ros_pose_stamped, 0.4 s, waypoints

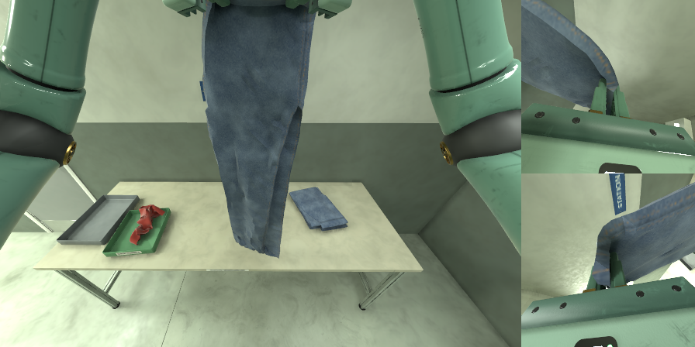R 570 -63 1888, 85 47 -23, -26 0 -97, 9. L 571 75 1890, 85 -47 -23, 26 0 97, 8. Base. Head 0 37. Camera 98 0 1817, 80 0 -60, 0 -100 0
right_pose: {position: {x: 0.5701, y: -0.0629, z: 1.8877}, orientation: {x: -0.648, y: 0.440, z: -0.282, w: 0.554}}
right_gripper: {position: 0.0085}
left_pose: {position: {x: 0.5708, y: 0.0746, z: 1.8900}, orientation: {x: 0.648, y: 0.440, z: 0.282, w: 0.554}}
left_gripper: {position: 0.0079}
base: {forward: 0.0000, left: 0.0000, turn_left: 0.000}
head: {pan: 0.001, tilt: 0.649}

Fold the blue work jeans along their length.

right_pose: {position: {x: 0.5698, y: -0.0631, z: 1.8879}, orientation: {x: -0.648, y: 0.440, z: -0.284, w: 0.553}}
right_gripper: {position: 0.0049}
left_pose: {position: {x: 0.5708, y: 0.0757, z: 1.8909}, orientation: {x: 0.647, y: 0.440, z: 0.284, w: 0.555}}
left_gripper: {position: 0.0067}
base: {forward: 0.0291, left: 0.0000, turn_left: 0.000}
head: {pan: 0.000, tilt: 0.651}
